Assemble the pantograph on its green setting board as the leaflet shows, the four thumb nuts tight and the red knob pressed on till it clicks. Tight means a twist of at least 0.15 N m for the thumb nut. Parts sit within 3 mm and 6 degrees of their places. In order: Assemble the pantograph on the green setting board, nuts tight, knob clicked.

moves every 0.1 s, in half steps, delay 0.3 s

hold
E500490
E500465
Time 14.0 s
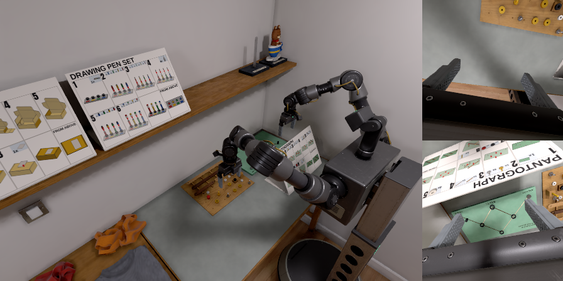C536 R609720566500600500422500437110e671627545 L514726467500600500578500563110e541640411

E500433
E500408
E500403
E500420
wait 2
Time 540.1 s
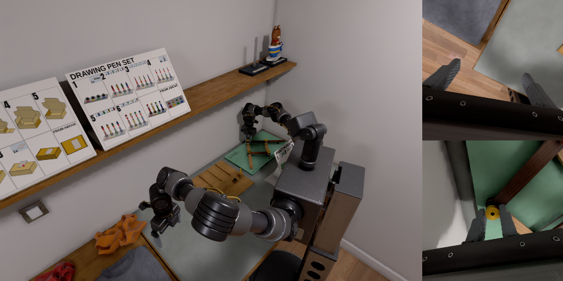C536 R560787634501600500569499428024e595697588 L450713387500600500549500587110e497629346

R500500500500594500500
R500500500500594500500e496504498
R500500500500594500497
R500500500500594500497e500496500
R500500500500596500497 Le498498499
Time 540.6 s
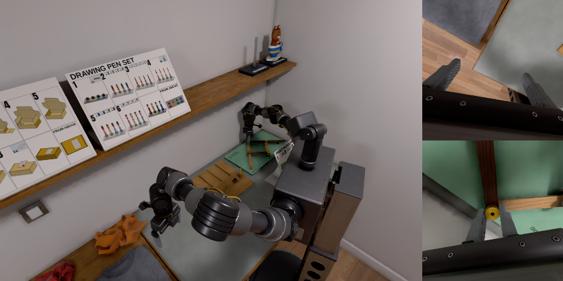C536 R560787634501600500496500400024e595701588 L450713387500600500549500587110e497629346

R500500500500594500497
R500500500500596500497
R500500500502596501500e508500502
R500500500502594501497
R500500500500590500500e502496501
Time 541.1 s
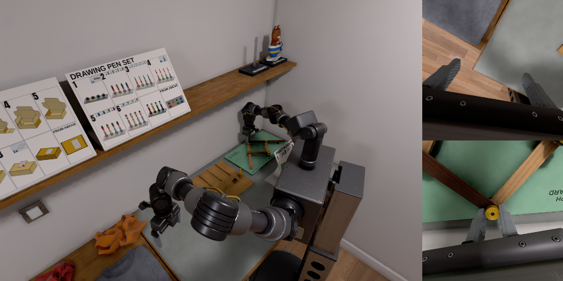C536 R560787634500600499426500433024e594701587 L450713387500600500549500587110e497629346

R500500500499578502497
R500500500500558500497
R500500500500532500497
hold
R500500500500502500497
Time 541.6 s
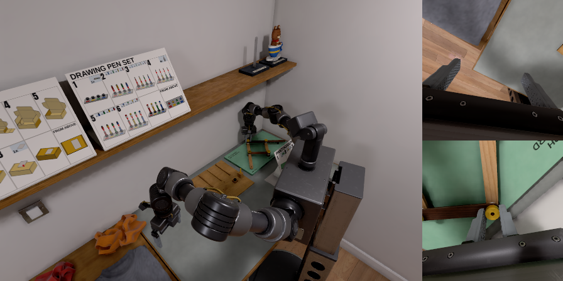C536 R560787634500600500400500495024e596701588 L450713387500600500549500587110e497629346

R500500500500500500497
R500500500500500500497
R500500500500500500509
hold
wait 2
R500500500500490500500
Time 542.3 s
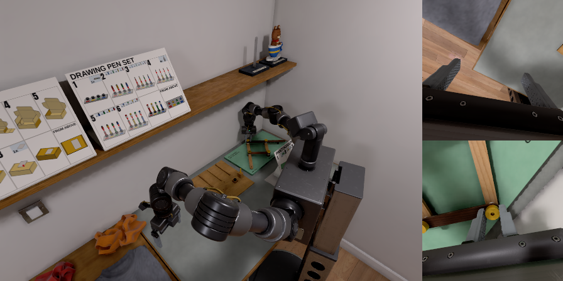C536 R560787634500600500400500501028e595701588 L450713387500600500549500587110e497629346

R501500498500470500500
R501500498500444500500
R500500500500418500500
R500500500500400500500
R500498500500394500500
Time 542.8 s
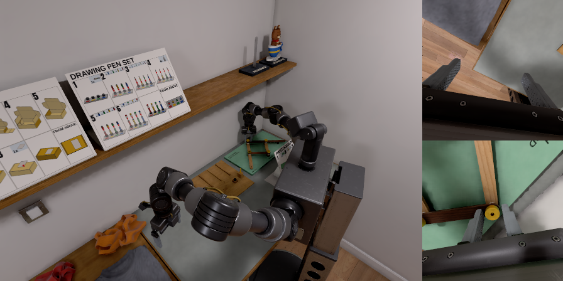C536 R560787633500600500402500483033e596701588 L450713387500600500549500587110e497629346

R500498500500394500500e502478501
R500498500500394500500
R500498500500392500500
R500500500500394500500
R500500500500394500500
